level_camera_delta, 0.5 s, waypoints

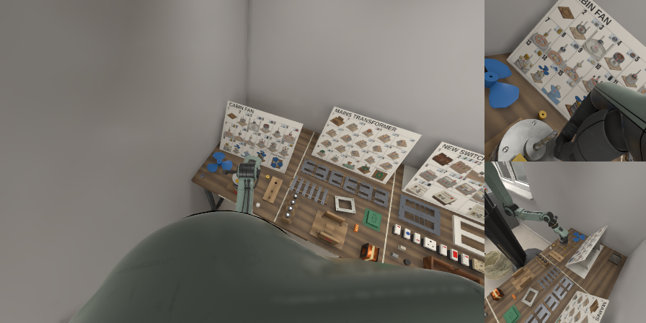R 33 893 501, 1 100 0, 24 0 97, 0, tips 19 48 148, 23 61 150, 8 52 86, -13 49 77. Base. Head -17 57. Camera 1001, 0 84 54, 100 0 0

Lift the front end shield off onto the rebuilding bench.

R499500500500445501501t501511497i501490496m500500495r500500495 B500500500 E497499
